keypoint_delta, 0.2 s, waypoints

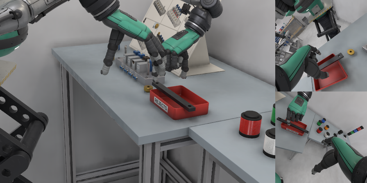R -5 280 851, 0 100 0, 98 0 18, 96, tips 15 -12 123, 21 106 124, 4 106 125, -13 107 122, -28 104 102. L 98 377 1091, -2 100 -1, 91 2 42, 50, tips 15 -3 124, 15 -92 126, 6 -44 75, -10 -40 66, -21 -39 60. Camera 466, 1 36 93, 100 -2 0

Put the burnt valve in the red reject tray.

R500500500 L491493524507499503498500500t500501500i500499500m500500500r500500500l500499499
